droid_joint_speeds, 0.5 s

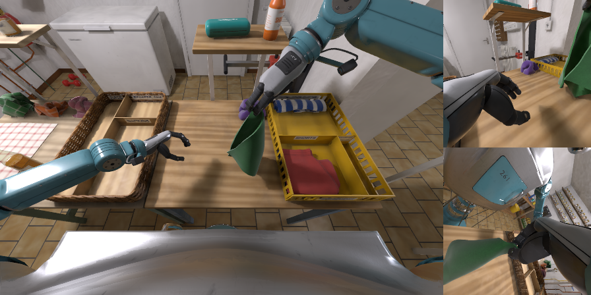R joints 98 42 -84 97 134 -74 -84, 418 -93 313, 10 27 -96, -66 74 14, 0, tips 18 41 123, 21 54 125, 4 55 125. L joints 28 63 -52 121 53 -22 49, 410 139 118, -5 -66 -75, -96 23 -14, 42, tips 15 -18 124, 21 -75 125, 4 -76 125. Torso joints 340. Base. Head 0 57. Camera 127 0 582, 54 0 -84, 0 -100 0

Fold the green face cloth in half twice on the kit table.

[-0.02, 0.00, 0.00, 0.00, -0.01, 0.01, -0.01, 1.00, 0.000, 0.000, 0.000, 0.000, 0.000, 0.000, 0.000, 0.000, 0.000, 0.00, 0.00, 0.00, 0.00, 0.00, 0.00, 0.00, 0.56, 0.000, 0.000, 0.000, 0.000, 0.000, 0.000, 0.000, 0.000, 0.000, 0.000, 0.000, 0.000, 0.000, 0.00, 0.00]
